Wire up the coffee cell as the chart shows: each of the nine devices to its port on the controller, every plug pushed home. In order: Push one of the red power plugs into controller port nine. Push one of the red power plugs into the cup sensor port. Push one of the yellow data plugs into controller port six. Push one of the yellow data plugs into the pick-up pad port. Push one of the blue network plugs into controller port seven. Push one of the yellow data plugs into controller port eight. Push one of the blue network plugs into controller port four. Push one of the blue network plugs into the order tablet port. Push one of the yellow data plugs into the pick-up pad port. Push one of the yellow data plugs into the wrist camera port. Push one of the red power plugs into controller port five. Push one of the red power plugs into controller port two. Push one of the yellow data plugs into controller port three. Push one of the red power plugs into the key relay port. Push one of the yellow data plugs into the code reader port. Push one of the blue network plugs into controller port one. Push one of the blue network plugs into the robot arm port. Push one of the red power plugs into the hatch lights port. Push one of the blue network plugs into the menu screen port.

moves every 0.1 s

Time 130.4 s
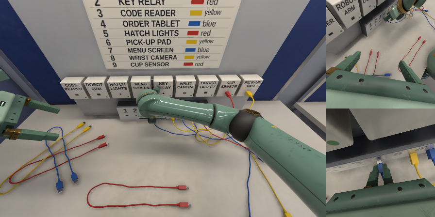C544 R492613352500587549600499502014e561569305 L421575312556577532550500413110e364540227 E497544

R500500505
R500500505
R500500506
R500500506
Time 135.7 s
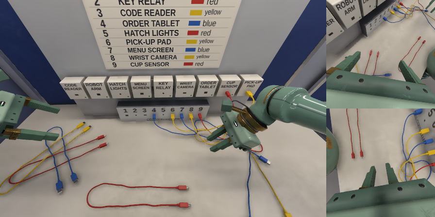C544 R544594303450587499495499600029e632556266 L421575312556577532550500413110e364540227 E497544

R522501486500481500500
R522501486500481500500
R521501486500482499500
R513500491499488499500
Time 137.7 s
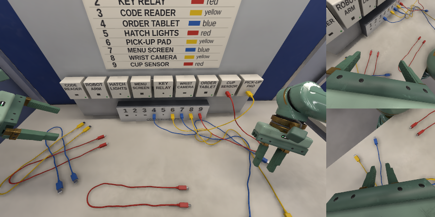C544 R580598286480587454407498537028e637550255 L421575312556577532550500413110e364540227 E497544

R518503498500481500503
R519503498500481500500
R519503498500481499500
R518503498500481499496
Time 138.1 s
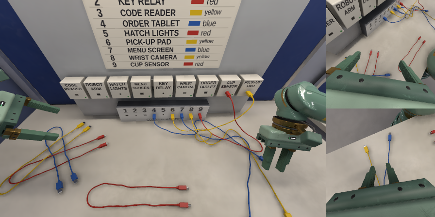C544 R588599286494587451400498510031e637551256 L421575312556577532550500413110e364540227 E497544

R518503498500480500500
R519502499500480500500e501494500
R518503500500481499500
R516505505500481499500e499495504
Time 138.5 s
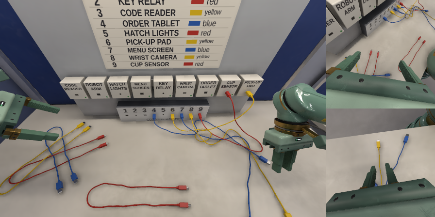C544 R596601286508587451402499481027e637549257 L421575312556577532550500413110e364540227 E497544

R513507510500482500500
R508509519501482500503e494502516
R504513526501482499500
R502513531501482499496e488504526
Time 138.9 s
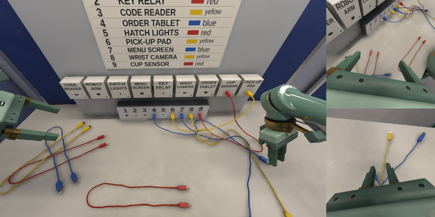C544 R599605295522587455411499455029e634550263 L421574311556577532550500413110e364539227 E497544

R502514531500482500500e487502525
R502513529501483500500e487502522
R501513528501485499500
R501510521501488499500e491502514
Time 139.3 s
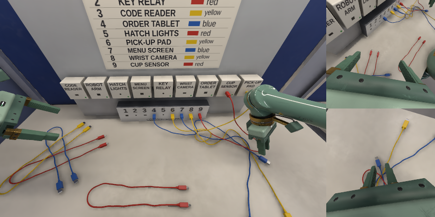C544 R600611308532586461424499435026e629552273 L421575312556577532550500413110e364540227 E497544

R501506513501492500500
R500502506
hold
R500500500
hold
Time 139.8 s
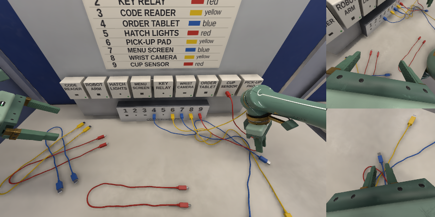C544 R600612310534587463427500432026e627552275 L421575312556577532550500413110e364540227 E497544

hold
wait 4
R501502499500499500500
R502504497
R503507495500499500500
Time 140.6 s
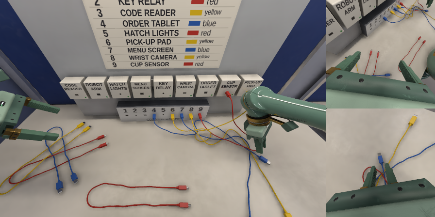C544 R600614309534587464427500431026e627553275 L421575312556577532550500413110e364540227 E497544

R504510494500498500500
R506513492500498500500
R507514491500498500500
R507514492500498500500
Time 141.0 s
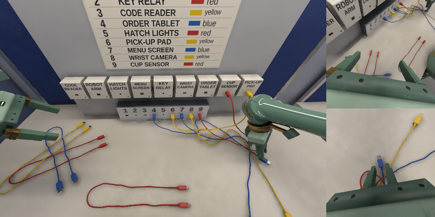C544 R603619306535587465429500429026e629555272 L421575312556577532550500413110e364540227 E497544

R505513494
R504510495
R504507496
R503505497
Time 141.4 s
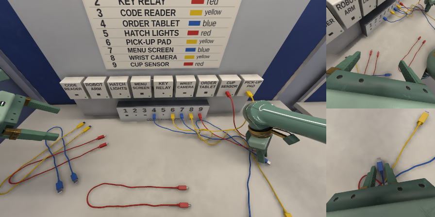C544 R605623304535587465430500429026e630557270 L421575312556577532550500413110e364540227 E497544

R502503498
hold
hold
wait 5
R500501499500500500474
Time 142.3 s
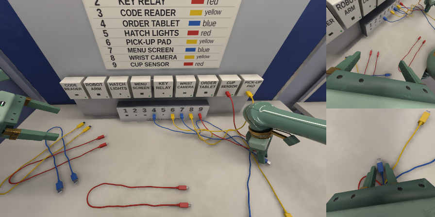C544 R605624304535587465430500429026e630558269 L421575312556577532550500413110e364540227 E497544

hold
hold
hold
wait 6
R501498497500501500500
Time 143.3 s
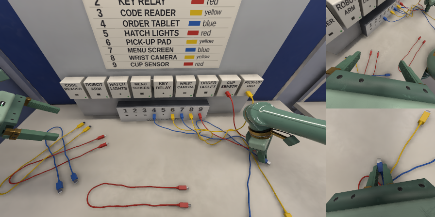C544 R605624304535587465430500429014e630558269 L421575312556577532550500413110e364540227 E497544

R500495495500503500500
R500490492500505500500
R499486490500507500500
R498484487500510500500
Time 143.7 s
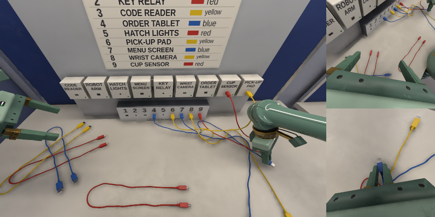C544 R605620300532587462424500435014e631555267 L421575312556577532550500413110e364540227 E497544

R497485486499512500500
R494486486499515500500
R490488487499518500500
R488489487499519500500
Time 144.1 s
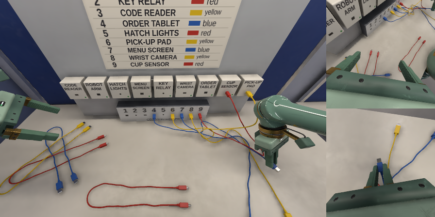C544 R601614295523586455411500454014e633551265 L421575312556577532550500413110e364540227 E497544

R488489486499519500500
R487488486499520500500
R487489487499520500500
R486490487499520500500
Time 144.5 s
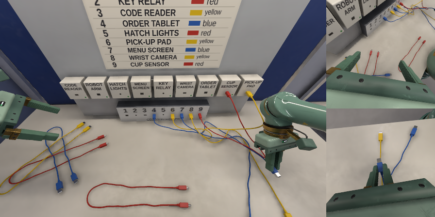C544 R596609289509586449402500481014e635548262 L421575312556577532550500413110e364539227 E497544

R486490487500520500500
R486489489500520500500
R486490492500520501500
R485490497500521501500
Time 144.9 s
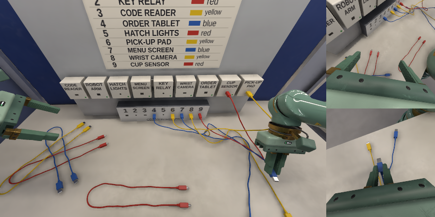C544 R590605285494585448401500510014e637546258 L421575312556577532550500413110e364539227 E497544

R484490501500520501500
R483491503500521500500
R483491503501521500500
R484491504501521501500
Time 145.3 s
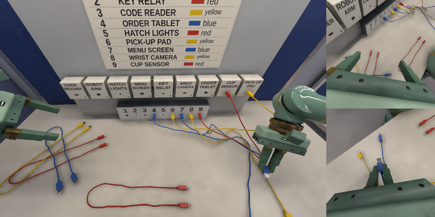C544 R582601286481585452407500538014e637545257 L421575312556577532550500413110e364539227 E497544

R484491504501521501500
R483491505501522500500
R484490505501522500500
R484490504501522501500
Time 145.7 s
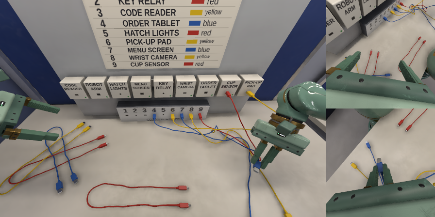C544 R575597289468585458422501562014e638544255 L421575312556577532550500413110e364539227 E497544

R484490504502522501500
R484490504502523500500
R485490504502524500500
R486490505502522500500
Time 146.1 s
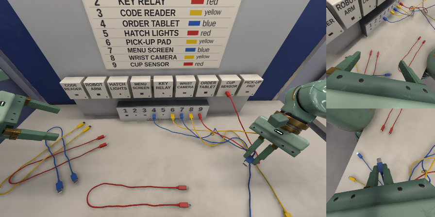C544 R568593291456585471445500584014e639543252 L421574312556577532550501413110e364540227 E497544

R485491507501520500500
R486492510500520500500
R488492510500518500500
R493494506501512500500
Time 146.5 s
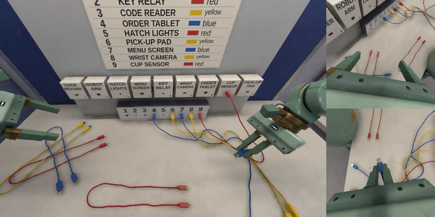C544 R563590294451586484470500595014e639542251 L421575312556577532550500413110e364540227 E497544

hold
R500500500
hold
R500500500
hold
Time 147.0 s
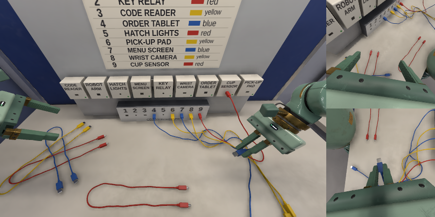C544 R563590295450586486471500596014e639542250 L421575312556577532550500413110e364540227 E497544

R498498504500504500500
R493496511500512500500
R490494515500518500500
R490492516500520500500
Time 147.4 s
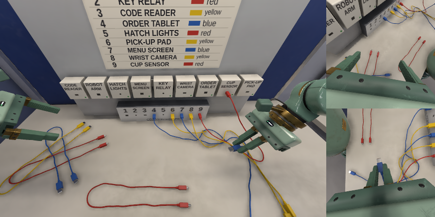C544 R560589299449586493486500599014e639542251 L421575312556577532550500413110e364540227 E497544

R491492516500520500500
R491492516500520500500
R491493516500519501500
R491493517501520501500e497496508
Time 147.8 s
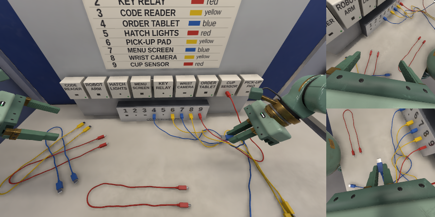C544 R556586306449586507515501599014e638542254 L421575312556577532550500413110e364540227 E497544

R491493516501520500500
R492492516500520500500
R492493516500520500500
R492493516500519500500
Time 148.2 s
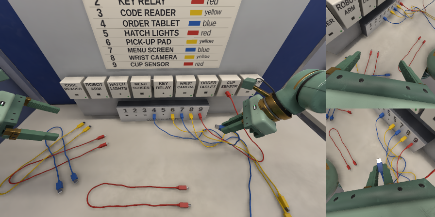C544 R553583313453586522544500590014e637541258 L421574312556577532550500413110e364540227 E497544

R493493516500519500500
R494494516500520500500
R495495517501520500500
R497496519501520500500
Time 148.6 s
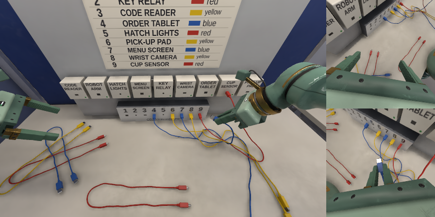C544 R550580320462586535568500574014e634540266 L421574312556577532550500413110e364540227 E497544

R499497519500519500500
R500498519500520500500
R500498518500520500500
R499498518500520500500
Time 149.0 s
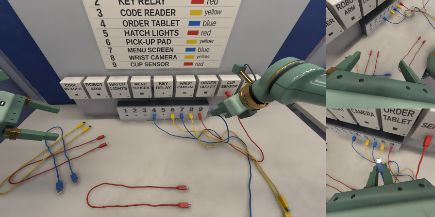C544 R549579329473586544586500551014e629539273 L421574312556577532550500413110e364540227 E497544

R499498518500520499500
R500498519500519499500
R499498518500519500500
R500498518501518500500
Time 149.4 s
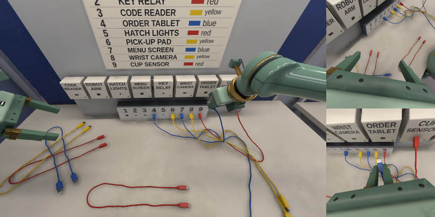C544 R549579337488586550597500524014e623537282 L421575312556577532550500413110e364539227 E497544

R500499518501515500500e486492515
R500501518500511500500
R500501518500508500500
R500501517500505500500
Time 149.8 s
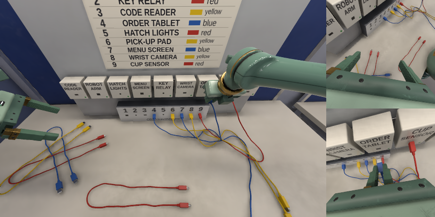C544 R549579345497586551600500506014e617535288 L421574311556577532550500413110e364539227 E497544

R500501513
R500500509500501500500
R500500505
hold
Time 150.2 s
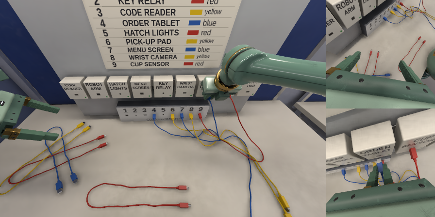C544 R549579349498586551600500504014e615535290 L421574311556577532550500413110e364539227 E497544

hold
hold
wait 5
R501499500501501501500
R501499502502501501500
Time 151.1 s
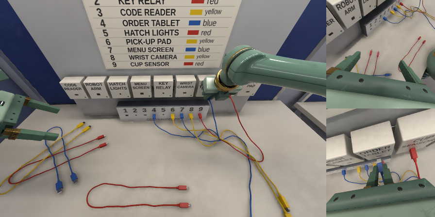C544 R549579350498585552600501503014e616535290 L421574311556577532550500413110e364539227 E497544

R501499503
R500499504
R500499504
R500499504
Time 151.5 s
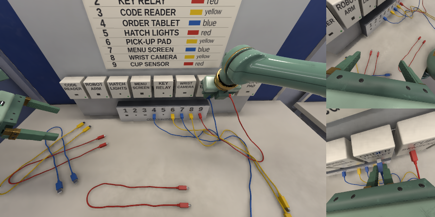C544 R549579351498585553600501503014e615536290 L421574311556577532550500413110e364539227 E497544

hold
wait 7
R500499501
R500499503
R500500504
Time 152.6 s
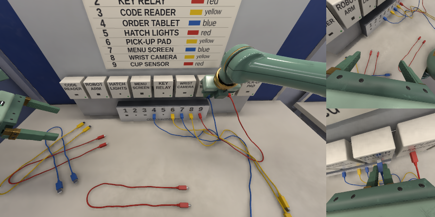C544 R549579352498585552600501503014e615536290 L421574312556577532550500413110e364539227 E497544

R500500504
R500499504
R500499505
R500499506
